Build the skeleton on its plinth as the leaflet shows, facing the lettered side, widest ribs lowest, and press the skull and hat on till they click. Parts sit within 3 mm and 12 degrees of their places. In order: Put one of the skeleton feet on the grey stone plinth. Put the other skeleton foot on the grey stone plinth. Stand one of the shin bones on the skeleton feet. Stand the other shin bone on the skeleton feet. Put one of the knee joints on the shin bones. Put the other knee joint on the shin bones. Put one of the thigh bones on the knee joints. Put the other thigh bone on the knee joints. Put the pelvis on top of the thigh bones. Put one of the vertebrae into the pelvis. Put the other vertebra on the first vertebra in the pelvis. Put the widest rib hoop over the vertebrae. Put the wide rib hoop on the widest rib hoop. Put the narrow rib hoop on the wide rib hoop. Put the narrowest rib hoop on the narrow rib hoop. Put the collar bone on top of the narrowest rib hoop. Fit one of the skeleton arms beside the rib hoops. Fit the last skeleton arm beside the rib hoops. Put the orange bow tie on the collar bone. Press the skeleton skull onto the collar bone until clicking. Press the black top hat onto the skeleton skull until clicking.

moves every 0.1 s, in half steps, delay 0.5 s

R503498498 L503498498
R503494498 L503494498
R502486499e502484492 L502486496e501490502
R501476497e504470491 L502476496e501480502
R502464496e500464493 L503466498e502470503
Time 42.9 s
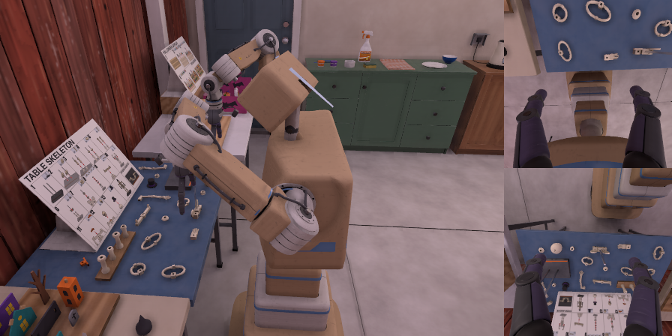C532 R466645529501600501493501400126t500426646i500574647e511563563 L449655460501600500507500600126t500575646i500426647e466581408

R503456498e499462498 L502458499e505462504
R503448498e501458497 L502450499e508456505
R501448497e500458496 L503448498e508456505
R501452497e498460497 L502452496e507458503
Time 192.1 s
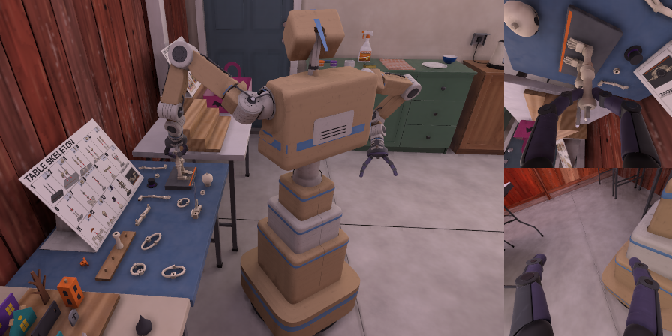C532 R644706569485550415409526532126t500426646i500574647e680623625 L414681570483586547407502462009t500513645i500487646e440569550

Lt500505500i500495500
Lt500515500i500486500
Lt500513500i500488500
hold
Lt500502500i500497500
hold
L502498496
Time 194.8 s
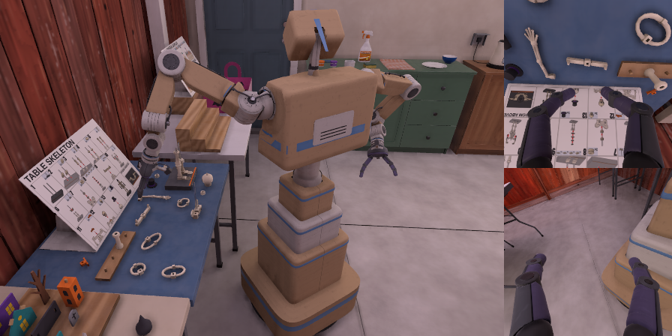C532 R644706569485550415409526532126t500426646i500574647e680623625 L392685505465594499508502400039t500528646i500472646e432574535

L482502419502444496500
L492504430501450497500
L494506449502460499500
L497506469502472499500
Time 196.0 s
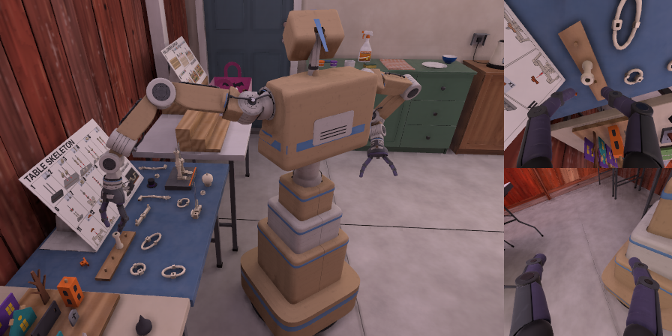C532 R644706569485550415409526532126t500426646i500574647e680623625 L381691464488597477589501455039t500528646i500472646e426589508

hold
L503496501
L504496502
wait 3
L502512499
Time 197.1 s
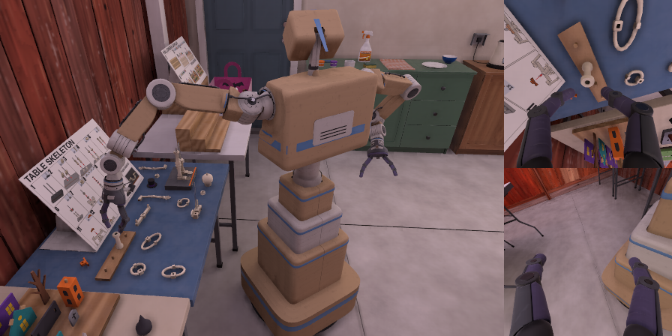C532 R644706569485550415409526532126t500426646i500574647e680623625 L381692464488596477589501455039t500528646i500472646e426590508

L502522499
L502514499
L502508499
L502504499
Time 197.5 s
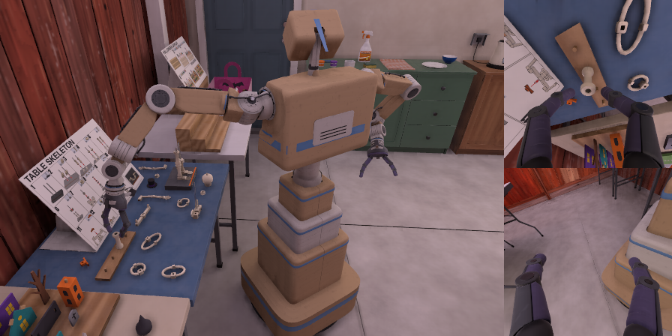C532 R644706569485550415409526532126t500426646i500574647e680623625 L381699465488596477589500455039t500528646i500472646e425594507

hold
hold
hold
Lt500496500i500505500
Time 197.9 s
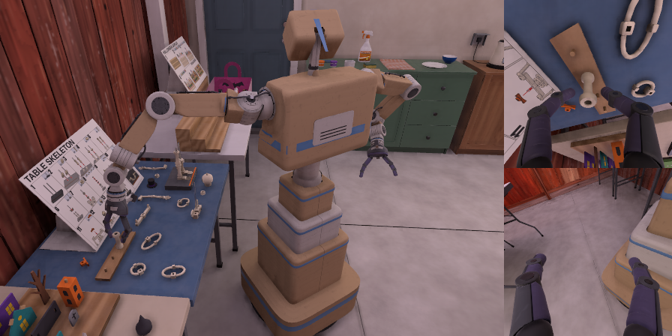C532 R644706569485550415409526532126t500426646i500574647e680623625 L381704464488596477589500455039t500528646i500472646e425598505

hold
Lt500496500i500505500
Lt500496500i500505500
Lt500496500i500505500
Lt500496500i500505500
Lt500496500i500505500
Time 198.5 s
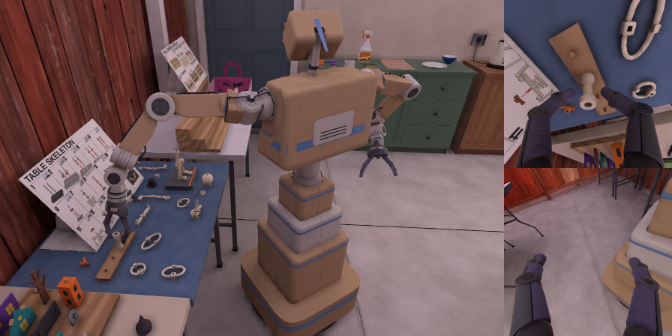C532 R644706569485550415409526532126t500426646i500574647e680623625 L381704464488596477589501455038t500527646i500473647e425599505

Lt500496500i500505500
Lt500496500i500505500
Lt500496500i500505500
Lt500496500i500505500
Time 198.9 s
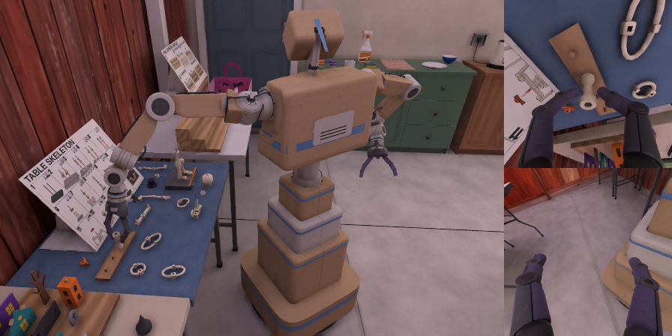C532 R644706569485550415409526532126t500426646i500574647e680623625 L381704464488596477589501455026t500522646i500479647e425599505

Lt500501501i500501500
Lt500496499i500508497
Lt500491496i500514493
Lt500487494i500519491
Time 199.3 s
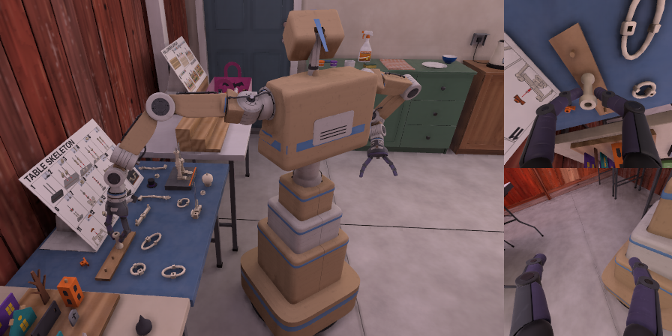C532 R644706569485550415409526532126t500426646i500574647e680623625 L381704464488596477589501455015t500517646i500485647e425599505

hold
L502496499t500488495i500518492
hold
hold
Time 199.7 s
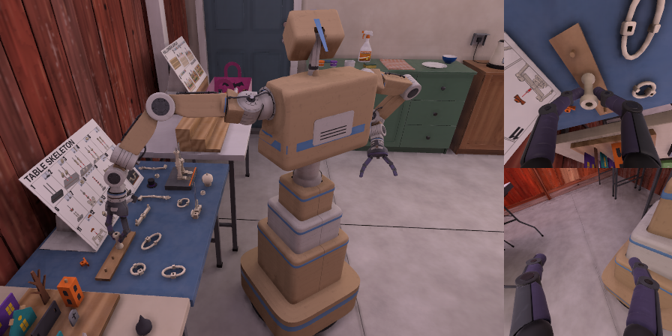C532 R644706569485550415409526532126t500426646i500574647e680623625 L381704464488596477589501455011t500515646i500487647e425599505

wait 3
L500484500
L500470500
L502452503
L504432507
L507420519
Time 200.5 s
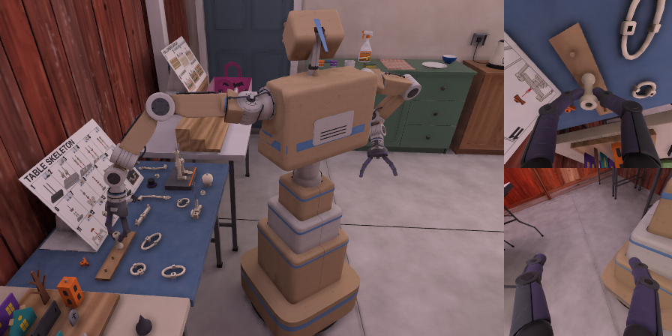C532 R644706569485550415409526532126t500426646i500574647e680623625 L381704464488596477589501455009t500514645i500488646e425599505

L513418536500506500500
L518430562500524500500
L522448585501542497500
L524462596504552495500
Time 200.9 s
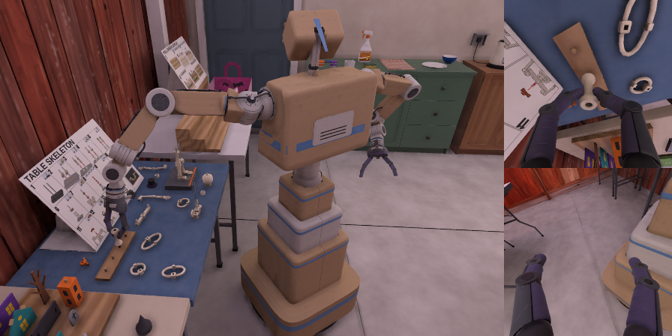C532 R644706568485550415409526532126t500426646i500574647e680623625 L380699465487596477589501455009t500514645i500488646e425594507

L526468602506558494500
L525468600505560492500
L525466600505562490500
L526464602505564490500
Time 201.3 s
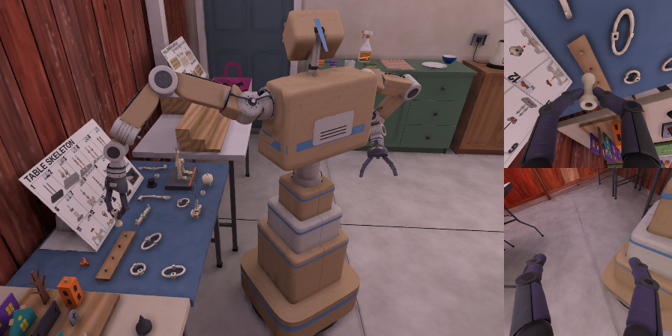C532 R644706568485550415409526532126t500426646i500574647e680623625 L382682473485596478585502448009t500514645i500488646e428579517

L527464603504564491500
L529464602503564493500
L528466598501564494500
L530466597501564497500
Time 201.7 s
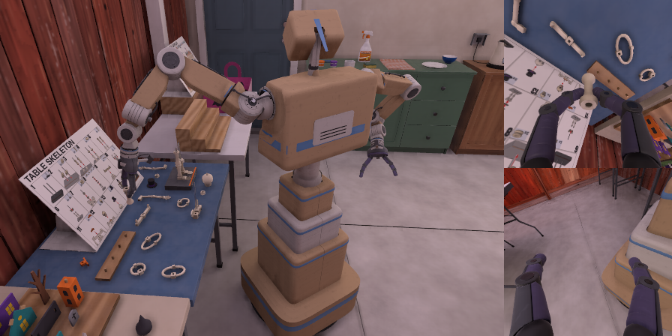C532 R644706569485550415409526532126t500426646i500574647e680623625 L387675495481597487557501418009t500514645i500488646e433570531

L533466598502562499500
L533466598504560502500
L534468596505558504500e552478534
L535468598504558507500e552480531
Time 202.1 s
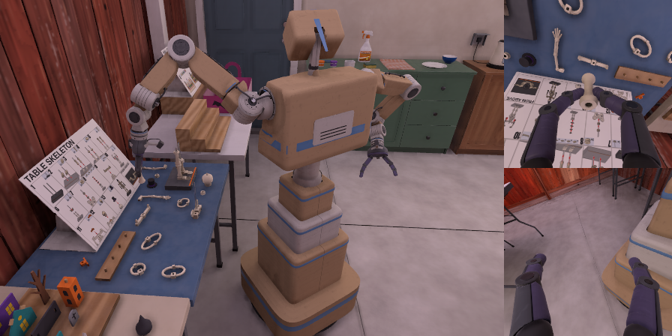C532 R644706569485550415409526531126t500426646i500574647e680623625 L392667517483598498512500401009t500514645i500488646e441563543

L535470598506558506500
L535472598506556506500
L535476598507554503500
L535482594506552501500
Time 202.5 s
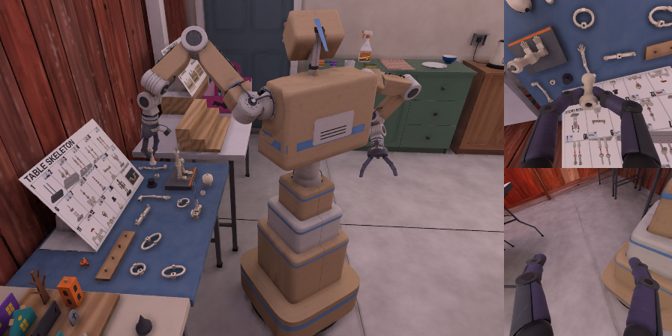C532 R644706569485550415409526531126t500426646i500574647e680623625 L399660539484598506465500406009t500514645i500488646e452558554

L531490584506546501500
L524502565503538501500
L518512543503528501500
L509518522
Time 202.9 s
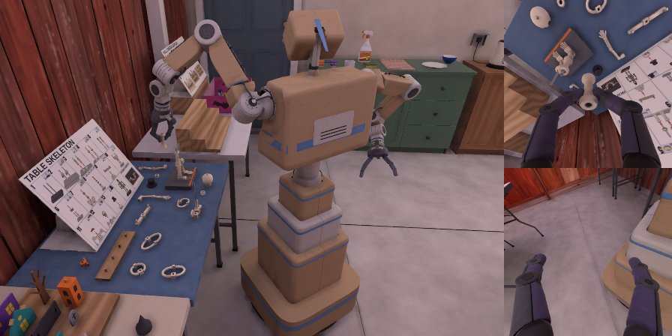C532 R644706569485550415409526532126t500426646i500574647e680623625 L406654562484597517429500430009t500514645i500488646e463555562

L503520508502504499500
L500514500
L499510498
hold
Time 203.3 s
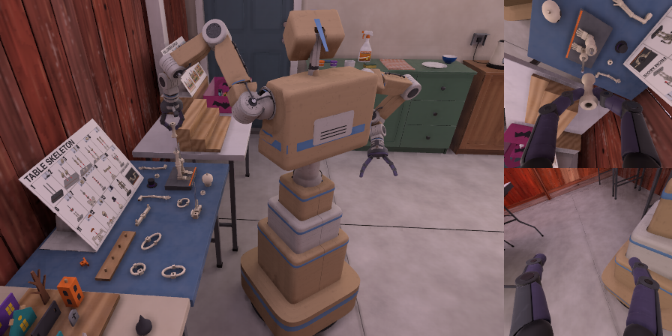C532 R644706569485550415409526532126t500426646i500574647e680623625 L413652581490597523409500458009t500514645i500488646e468556567

hold
hold
hold
hold
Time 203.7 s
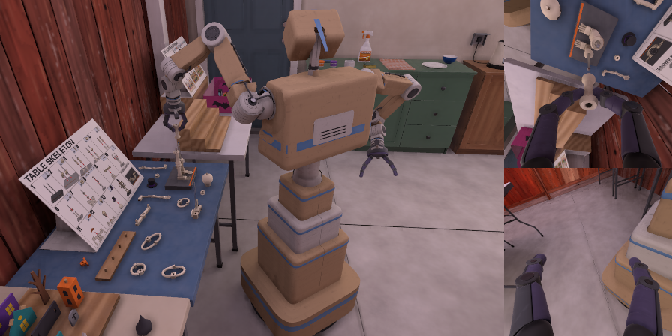C532 R644706569485550415409526532126t500426646i500574647e680623625 L414656585492597525407501464009t500514645i500488646e467558569

L497498495
hold
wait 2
L504504491
L505510485
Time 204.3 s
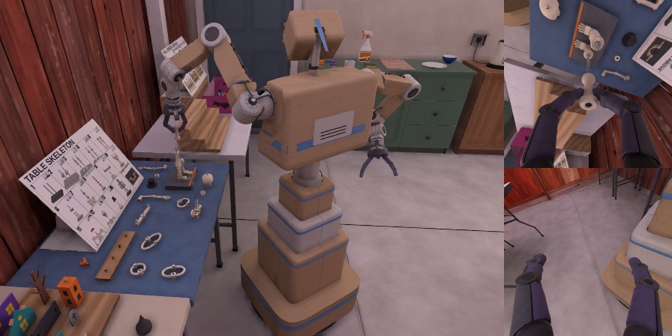C532 R644706569485550415409526532126t500426646i500574647e680623625 L414657585492597525407501464009t500514645i500488646e467559569

L503510486
L500508493
hold
L501502497
L501504497
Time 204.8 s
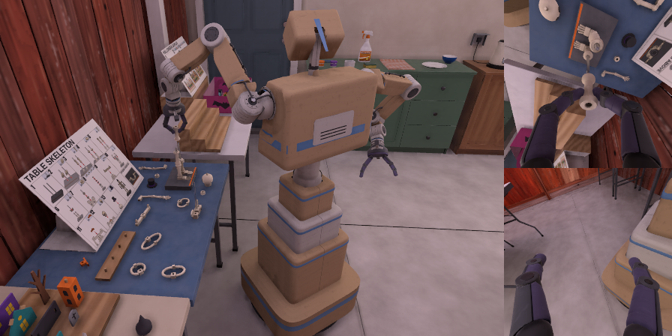C532 R644706569485550415409526532126t500426646i500574647e680623625 L414658583492597525407501464009t500514645i500488646e467559569

L501506497
L501506497
L499506498
L499506498
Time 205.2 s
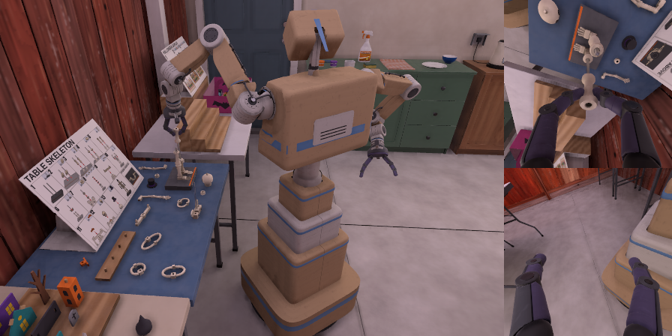C532 R644706569485550415409526532126t500426646i500574647e680623625 L415659583492596525407501464009t500514645i500488646e466560569

L501504497
L500502496
hold
Lt500487495i500517493
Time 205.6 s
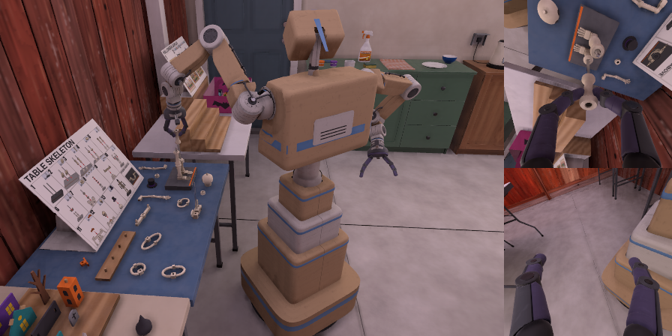C532 R644706569485550415409526532126t500426646i500574647e680623625 L415661583492597525407501464009t500514645i500488646e465561570

hold
L499500498
L501512497
L501528497e486514504
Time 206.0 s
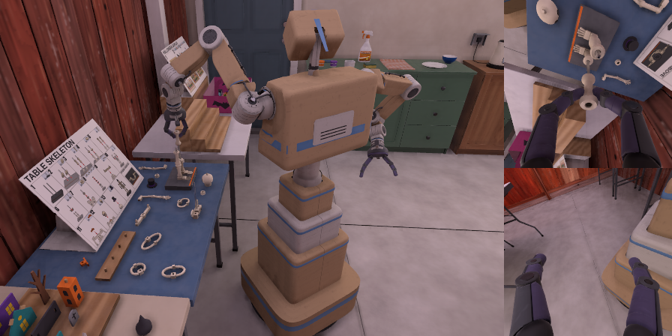C532 R644706569485550415409526532126t500426646i500574647e680623625 L415662582492597525407501464009t500514645i500488646e465561570

L499546498
L499556498
L500552496e482542521
L500542496e489544524
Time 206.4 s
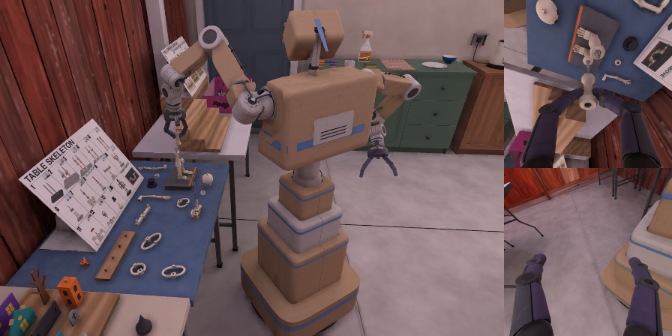C532 R644706569485550415409526532126t500426646i500574647e680623625 L415663583492596525407501464009t500513645i500488646e465561570

L501532497e493536519
L499522498
L499514498
L501508497
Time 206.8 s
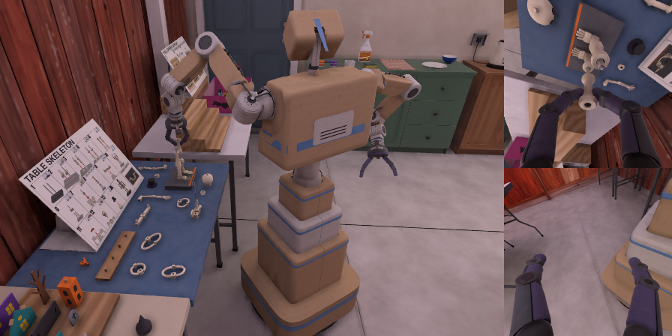C532 R644706569485550415409526532126t500426646i500574647e680623625 L415673583492597525407501464009t500513645i500488646e461567572

hold
hold
hold
Lt500494497i500510496
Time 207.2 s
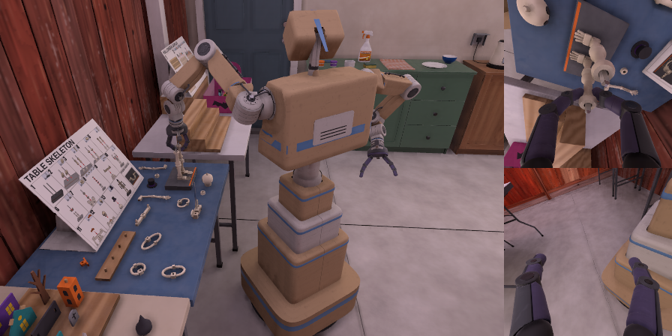C532 R644706569485550415409526532126t500426646i500574647e680623625 L415680583492597525407501464009t500513645i500488646e459574576

Lt500501500i500501500
Lt500502500i500498500
Lt500503500i500496500
Lt500510500i500488500
Lt500514500i500485500
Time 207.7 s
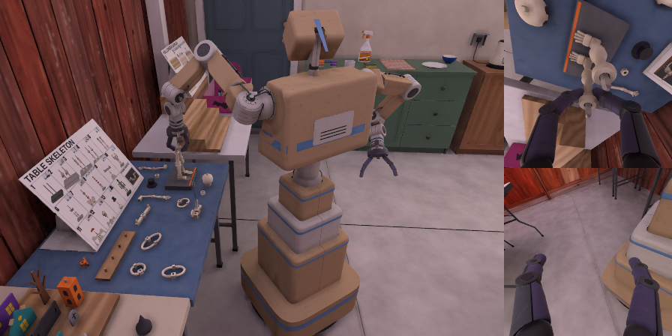C532 R644706569485550415409526532126t500426646i500574647e680623625 L415681582492597525407501464009t500514645i500487646e458575576

Lt500510500i500489500
hold
hold
hold
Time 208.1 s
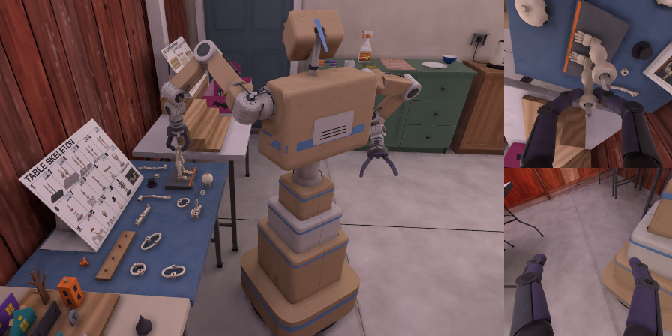C532 R644706569485550415409526532126t500426646i500574647e680623625 L415681582492597525407501464016t500517646i500485647e458575576

L501490497
L501474497
L500458496
L500446493
L504438481502504499500
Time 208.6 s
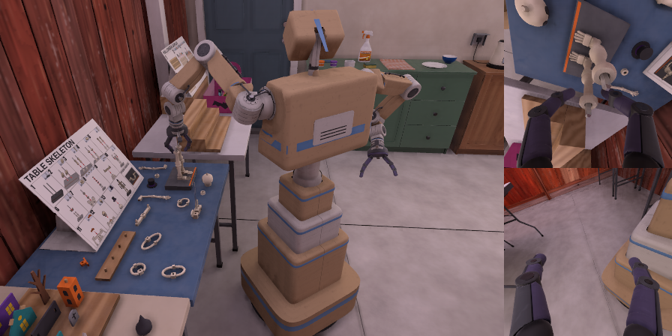C532 R644706569485550415409526532126t500426646i500574647e680623625 L415681583492597525407501464040t500529646i500472647e458575576

L510430459503510501500
L517442433506514501500
L526466413510520501500
L535494405513522501500e460474440
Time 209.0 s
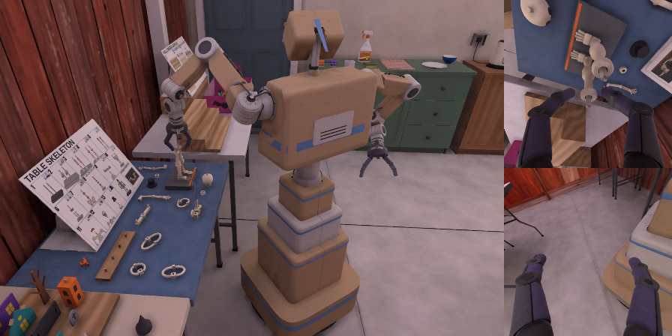C532 R644706569485550415409526532126t500426646i500574647e680623625 L415676582492596525407501464040t500529646i500472647e460571575

L539516412511522503500e447488439
L542532412507522500500e439506439
L543542414504522500500
L544550416500522500500
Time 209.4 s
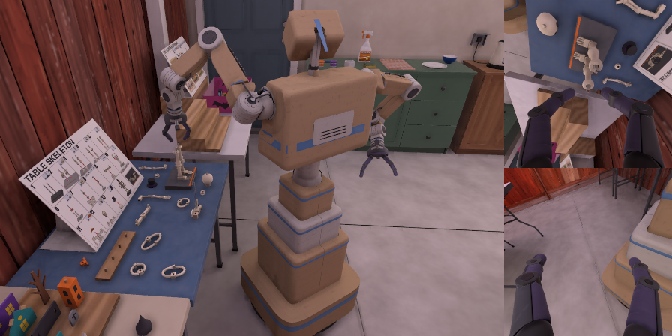C532 R644706569485550415409526531126t500426646i500574647e680623625 L417662574492596528405501470040t500529646i500472647e463561569

L540556416496520500500
L537560416494520499500
L530562415494518499500
L525562419497514499500
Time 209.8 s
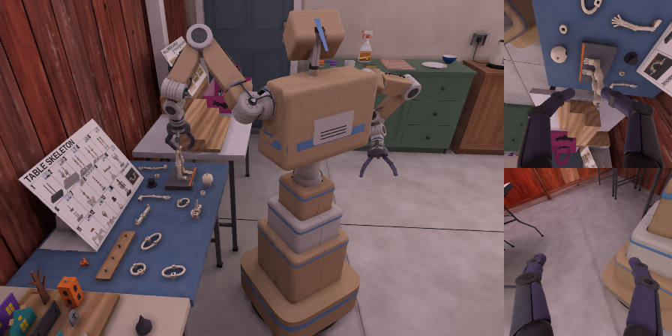C532 R644706569485550415409526532126t500426646i500574647e680623625 L426665555496593537401501487040t500529646i500472647e452558555

L522562422498512501500
L517562433498508501500
L515560446500504500500e476556428
L511556458
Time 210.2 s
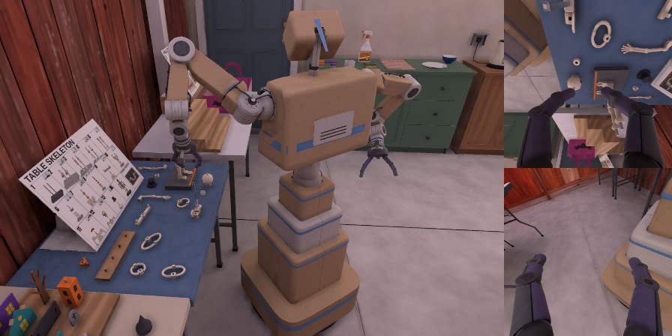C532 R644706569485550415409526532126t500426646i500574647e680623625 L436679535502593536400501504040t500529646i500472647e434571538

L506550472
L503540486
L501526494
L501516497
